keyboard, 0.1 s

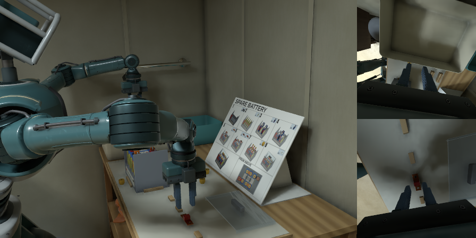R -1 440 837, 0 100 0, 94 0 34, 30. L -206 289 1457, 0 100 -1, 94 0 34, 28. Base. Camera 1289, -1 23 97, 100 5 0

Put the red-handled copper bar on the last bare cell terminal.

R> f2 s1
